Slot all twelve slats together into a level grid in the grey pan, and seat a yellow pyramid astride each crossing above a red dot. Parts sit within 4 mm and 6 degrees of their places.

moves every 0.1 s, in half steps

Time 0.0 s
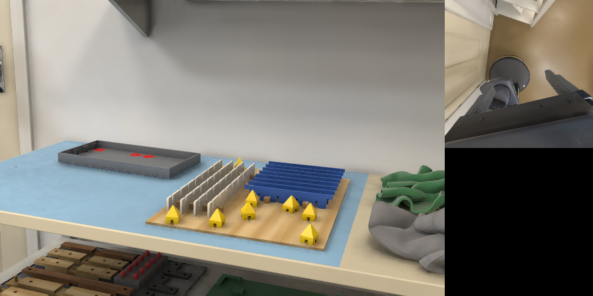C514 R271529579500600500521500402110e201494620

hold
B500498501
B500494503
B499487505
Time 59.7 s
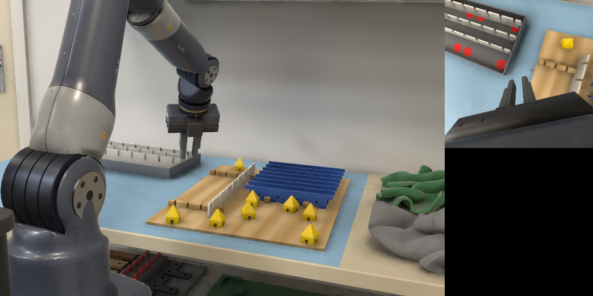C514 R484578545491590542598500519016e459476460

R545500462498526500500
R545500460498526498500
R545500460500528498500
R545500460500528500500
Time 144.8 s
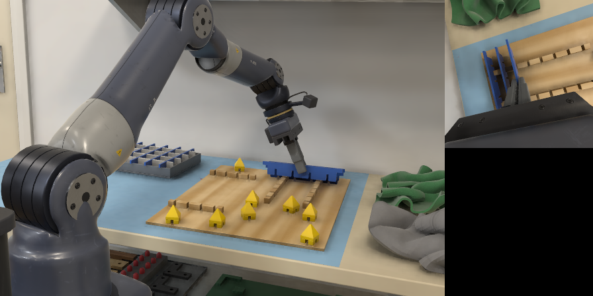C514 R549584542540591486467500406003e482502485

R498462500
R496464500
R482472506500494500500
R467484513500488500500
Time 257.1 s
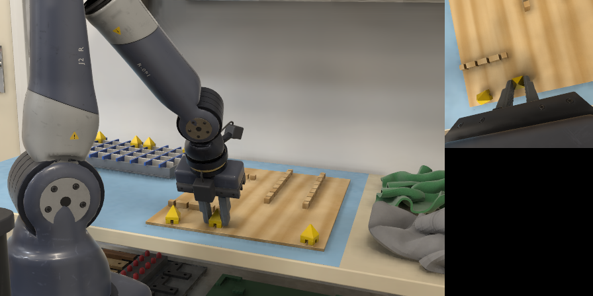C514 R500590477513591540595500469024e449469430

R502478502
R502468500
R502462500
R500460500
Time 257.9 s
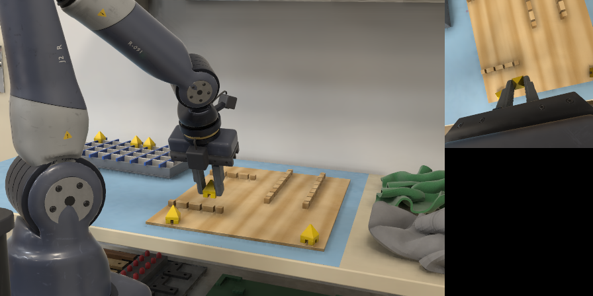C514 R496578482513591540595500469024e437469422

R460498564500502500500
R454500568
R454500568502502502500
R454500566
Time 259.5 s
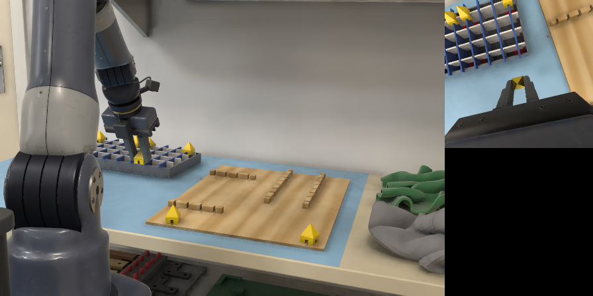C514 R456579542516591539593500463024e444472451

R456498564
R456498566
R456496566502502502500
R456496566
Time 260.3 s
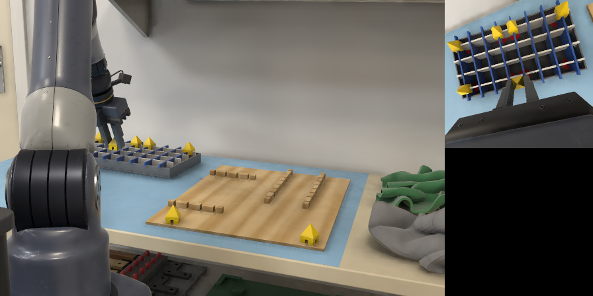C514 R436578571517591538592500460024e436483474

R471500537
R482506524
R491514513
R496514504
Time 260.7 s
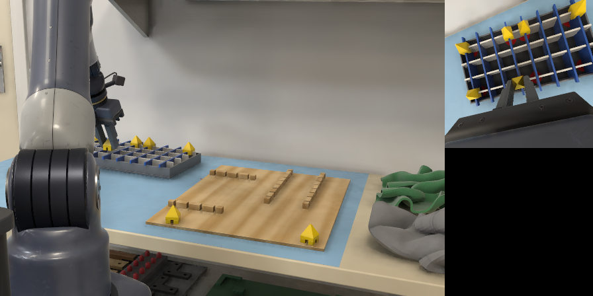C514 R432581576517591539591500460024e434486480

R500514498
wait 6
R502498498
hold
hold
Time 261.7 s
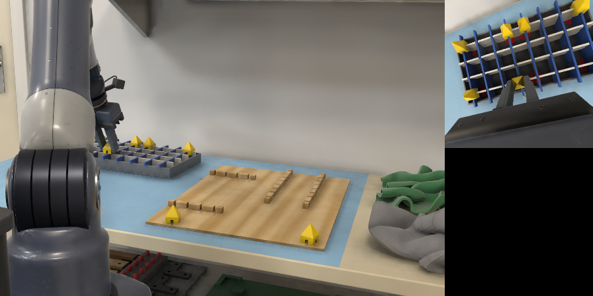C514 R432582576517591539592500460024e434487480

R504498498
R504498496
hold
hold
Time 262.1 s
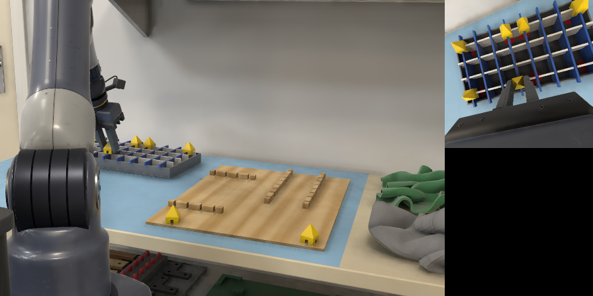C514 R433582575517591539592500460024e434487480

R502500498
R502502498
R502504498
R502504498
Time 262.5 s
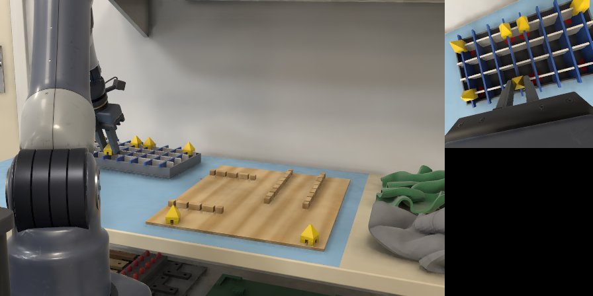C514 R433583575517591539592500460024e434487480

R502504498
hold
R502502498
hold
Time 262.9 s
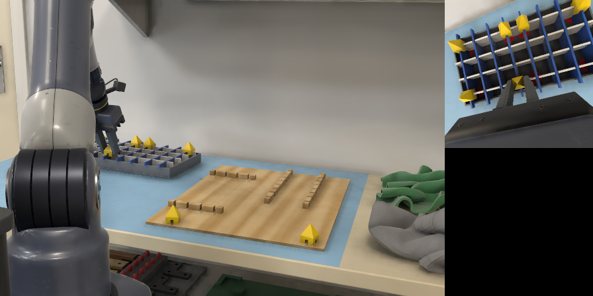C514 R433584575517591539592500460024e434487481

hold
hold
R500498498500500500514
R500498498500500500508
hold
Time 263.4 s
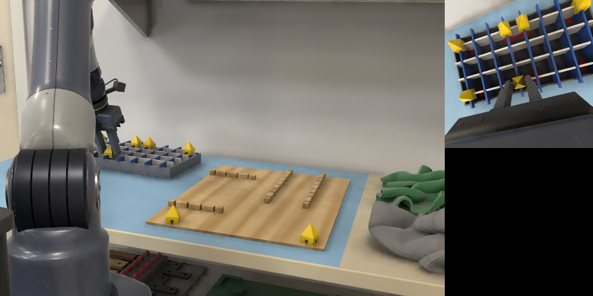C514 R433584575517591539592500460030e434487481

hold
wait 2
R500490496
R499480490
R497470486
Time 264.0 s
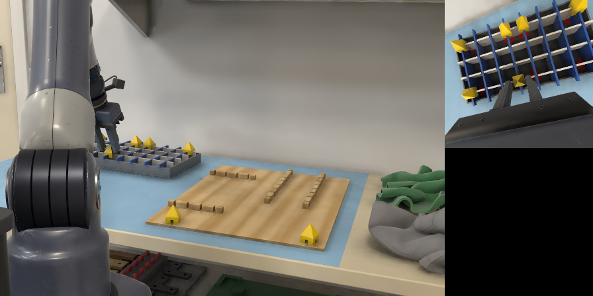C514 R432582574517591539592500460032e434486480

R494464482
R494464482
R498466480500500500505
R507474471500498500500
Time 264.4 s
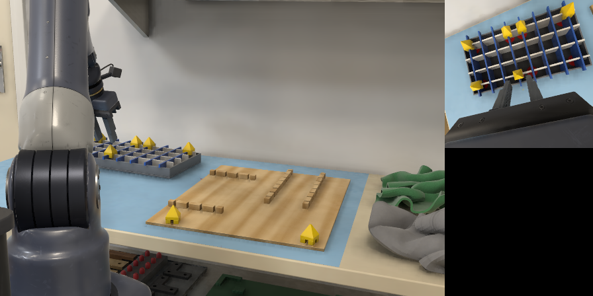C514 R431574570517591539592500460036e434483474

R516484458500496500500
R527492445500494502500
R535496439500494502500
R536498434500492500500
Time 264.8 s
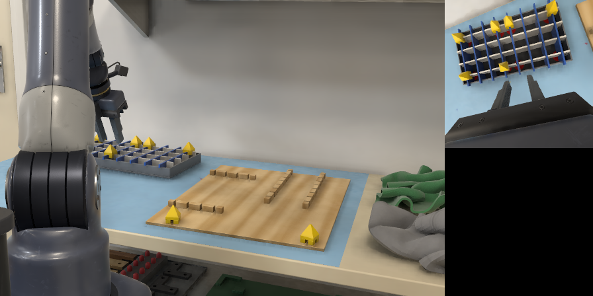C514 R438573558515591540593500464037e437477464

R538500432500492500500
R536502432500494500500
R536502430500494500500
R536502428498492500500
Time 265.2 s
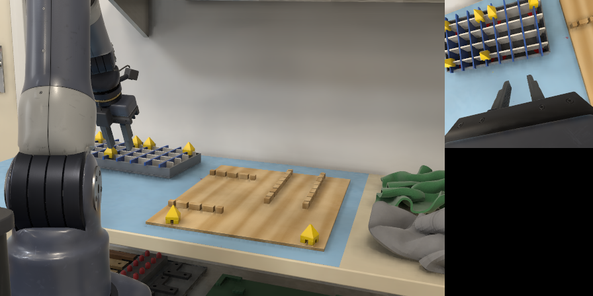C514 R446573543512590541595501470037e441472452

R538502428498492500500
R538502430500492500500
R536502430500492498500
R534502435500492498500
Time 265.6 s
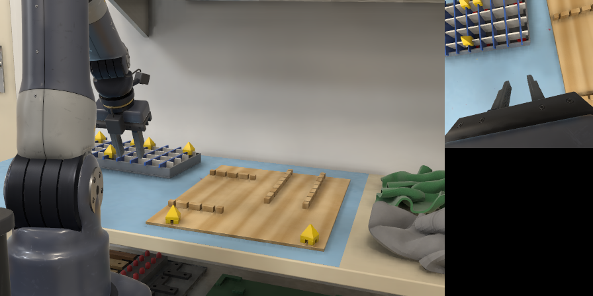C514 R454574528510590541597500476037e443469439

R536502436500494500500
R536500434498494500500
R534500431498492500500
R534502431500492500500
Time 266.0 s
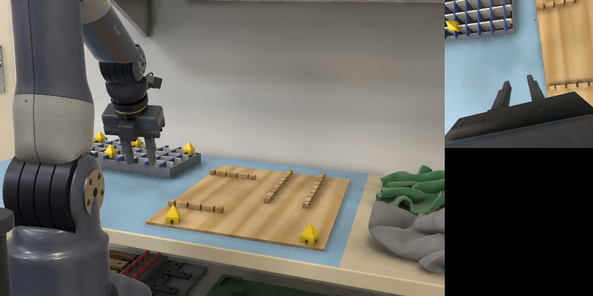C514 R461574513507591542598500482037e442469426

R536502432500492500500
R536502432498492500500
R538504432498492498500
R538504432500494498500
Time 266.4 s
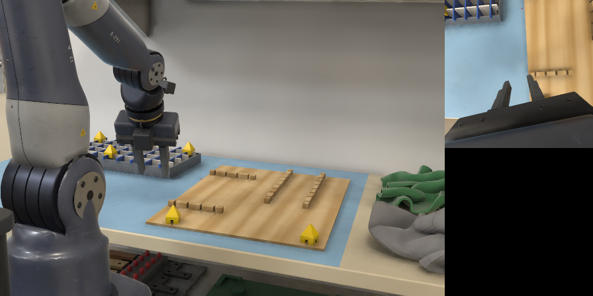C514 R469575499505590542599500488037e437469416

R538504432500494500500
R536502432498492500500
R534502435498492498500
R529506447500494498500
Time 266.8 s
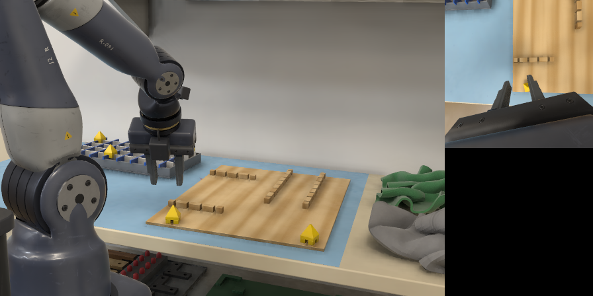C514 R477575484503590543600500493037e429471412

R522512460498496500500
R514522477
R509530489
R504526496
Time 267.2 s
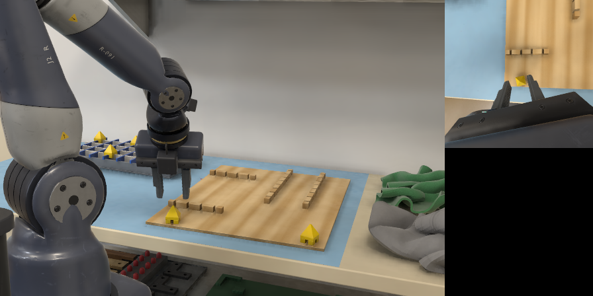C514 R480580480502591542600501494037e430470416

R502518500
R502510500
hold
R500500500
hold
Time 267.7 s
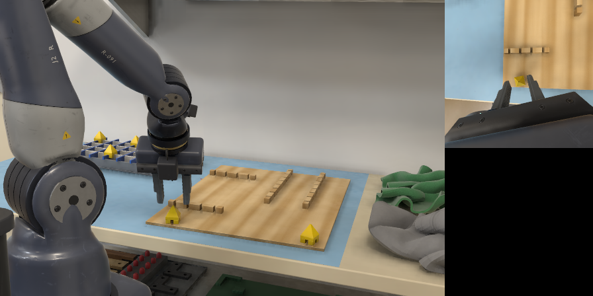C514 R480582480502591542600500494037e432470418

R500500500
hold
R500502500
R500502502
R500502502500498500500
hold
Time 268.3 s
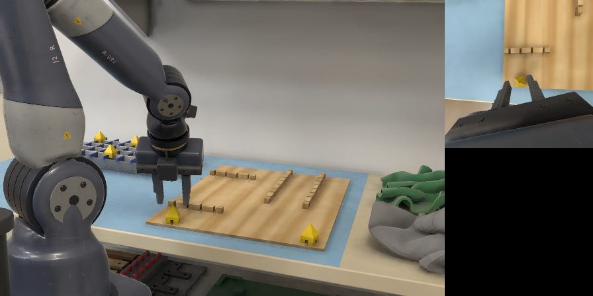C514 R479583480502591542600500495037e432469418

hold
R500506498500504500500
R500514498500506500500
R500520500500506500500
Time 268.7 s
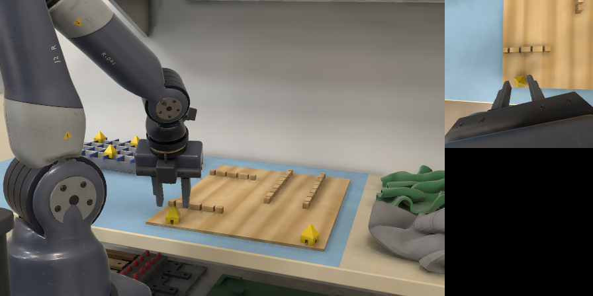C514 R479584480503591542600500493037e433469419

R500522500500506500500
R500520500500504500500
R500518498
R500514498
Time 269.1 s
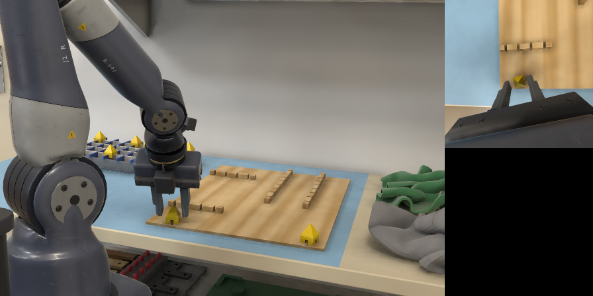C514 R479589480504591542599500490037e437469422

R500512500
hold
hold
hold
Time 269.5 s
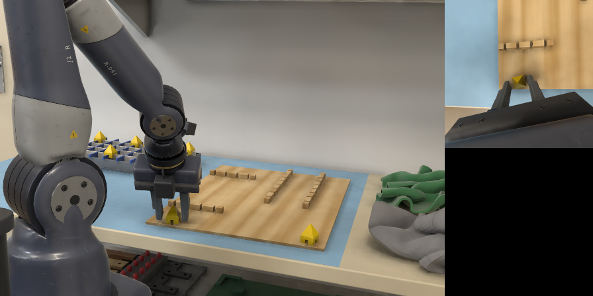C514 R479590480504591542599500490037e439469423

R502500500500502500479
hold
R500500500
hold
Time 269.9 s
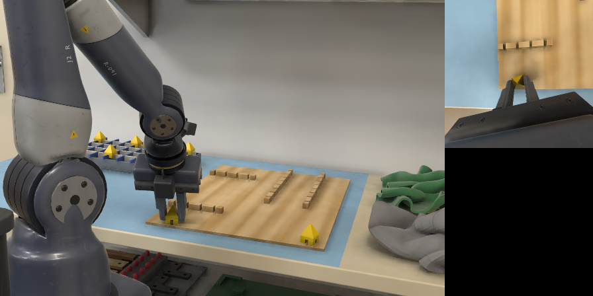C514 R479590480504591542599500489024e439469423

hold
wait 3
R500490500
R500478500
R500468500
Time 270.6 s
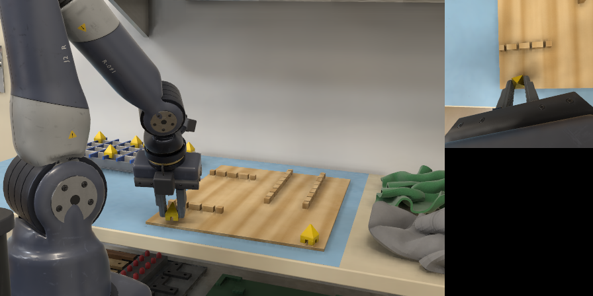C514 R479588480505591542599500489024e436469421

R500462502
R500460502
R498464504500498500500
R494472519500492500500
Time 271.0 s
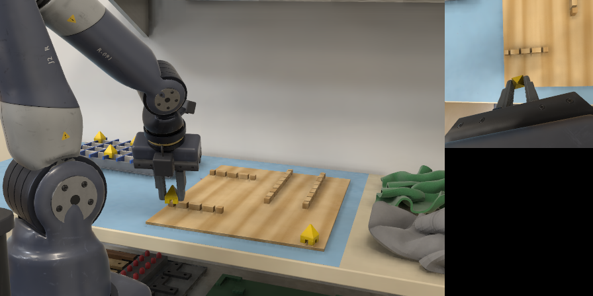C514 R479580481505591542599500489024e429470414

R487482535500486500500
R481490556500478500500
R472498567500472502500
R469500573502472502500
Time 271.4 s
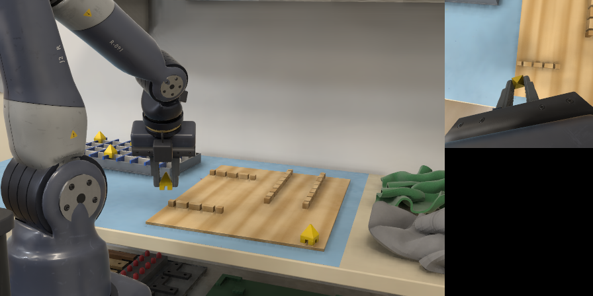C514 R474577492498591541600500505024e435469417

R469498575502470500500
R469498575502470500500
R471500575502470502500
R471500577500470502500
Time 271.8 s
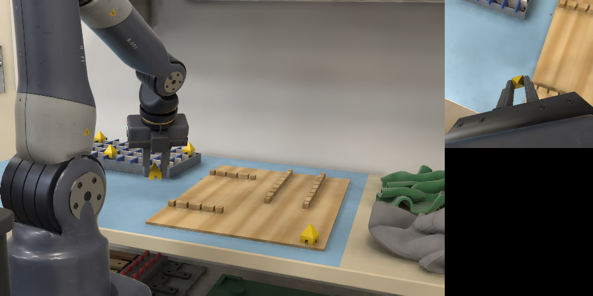C514 R467577508489591540596500527024e443469428

R471500577500470500500
R471500575502470500500
R473498573502470502500
R473498573502470502500
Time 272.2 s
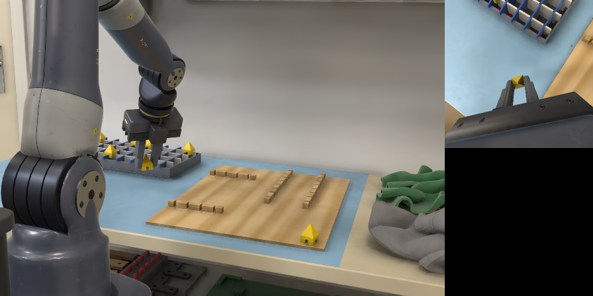C514 R461577523481591537589500546024e449470442

R471500573500470500500
R471500573500470500500
R469500575502470502500
R471498575502470502500
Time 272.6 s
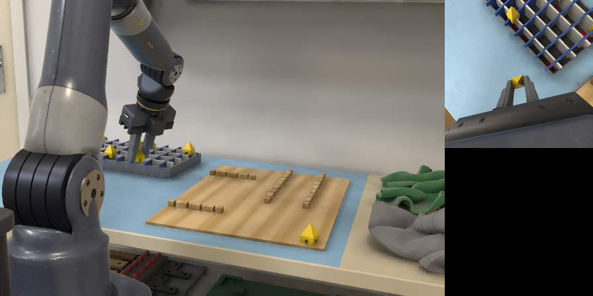C514 R454577541472591531574500567024e451475457

R473496573502470500500
R471496575500470500500
R471500573500472500500
R472502569502474502500
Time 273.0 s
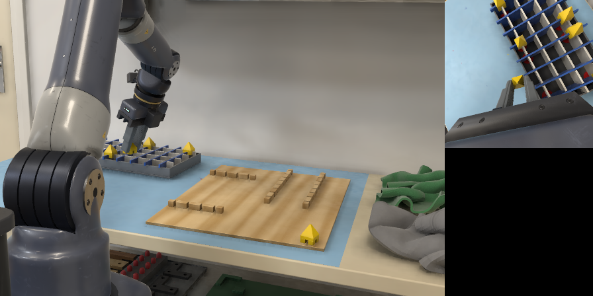C514 R447577558466591523557500582024e452482472

R476502562502474502500
R480502548500478500500
R485504534500484500500
R492508519502490500500
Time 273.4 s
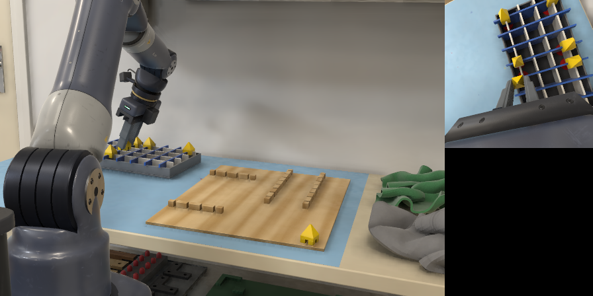C514 R442578569462591517542501591024e452489483

R497514510
R500516502
R500514500
R500508498
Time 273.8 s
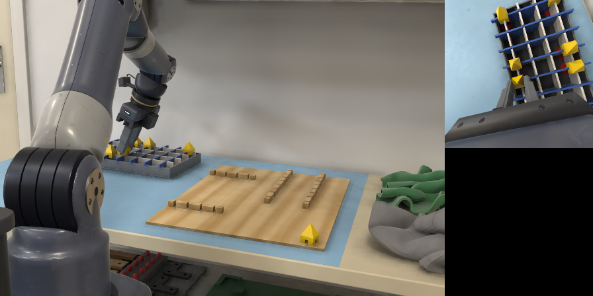C514 R442582571462591517540500591024e452491486

hold
hold
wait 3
R502498496
hold
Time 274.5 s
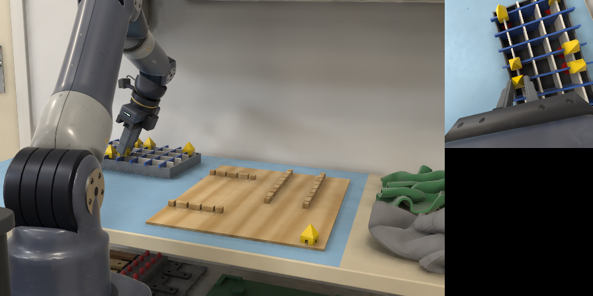C514 R442582571462591517540500591024e452491486

hold
hold
R500496500
R500496502
hold
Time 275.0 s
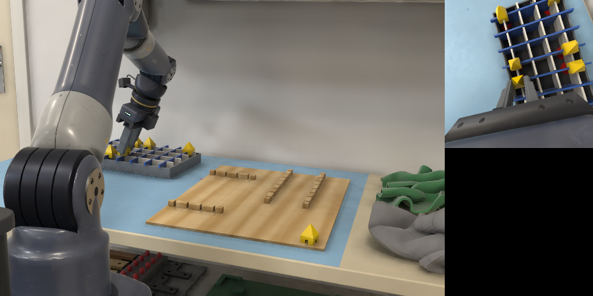C514 R442582571462591517540500591024e452491486

R502500500
R502502498
R500502498
R500502498
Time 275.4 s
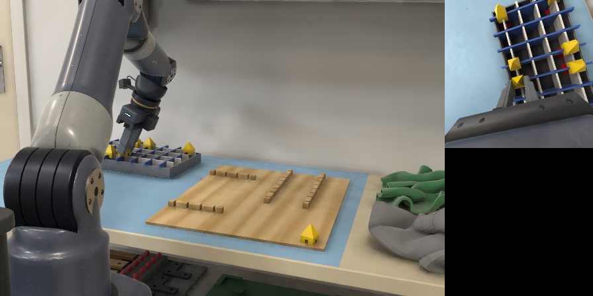C514 R442583571462591517540500591024e452492486

R500502498
R500504498
R500504498
hold
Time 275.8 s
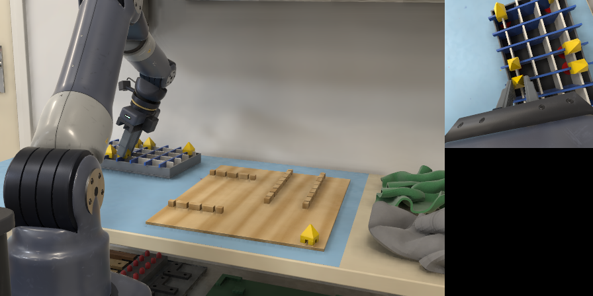C514 R442584571462591517540500591024e452492487

hold
hold
R500498498500500500515
R500498498500500500508
hold
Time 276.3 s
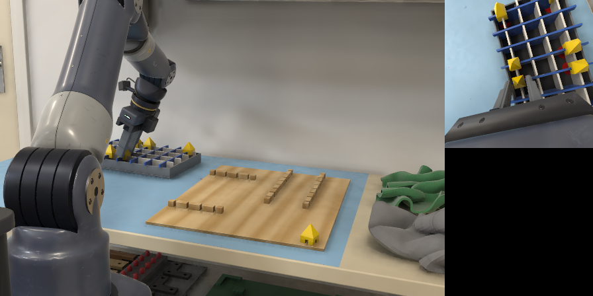C514 R442584571462591517540500591032e452492487

R502498498
hold
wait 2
R504488496
R509478493
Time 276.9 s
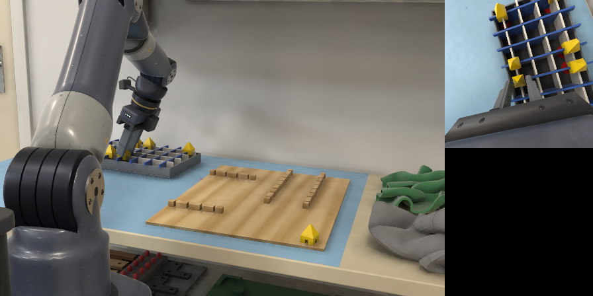C514 R442582571462591517540500591032e452492486

R513470493
R515466493
R515462491
R517464488500502500505
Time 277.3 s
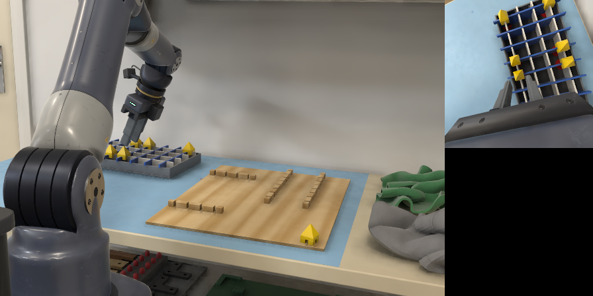C514 R446575569462591517541500591032e453489483

R524476478500508500500
R533488463500516500500
R542494450500522500500
R547496443500526500500
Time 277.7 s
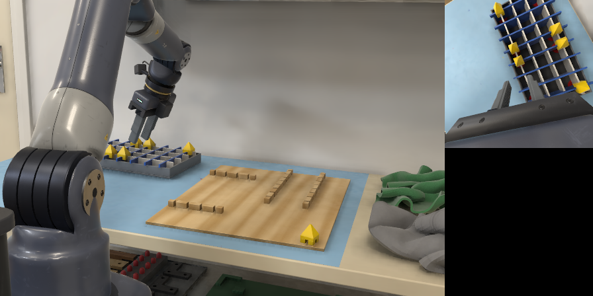C514 R453573561464591522552500585037e455484475

R549498441500528500500
R551500439500528500500
R550502437500528500500
R548502437500528500500
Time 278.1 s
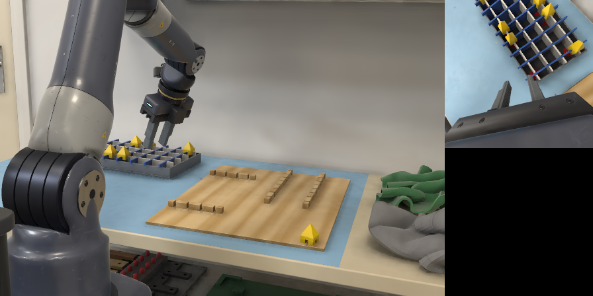C514 R465573548469590530570500572037e456478464

R550502437500528500500
R551502439498528500500
R551500439498528500500
R551498439500528498500
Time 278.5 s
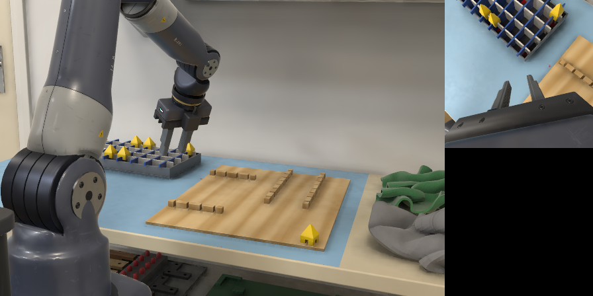C514 R476573534476590535584500555037e456474453

R552500437500528498500
R552502437500528500500
R555502439500528500500
R551502439498528500500
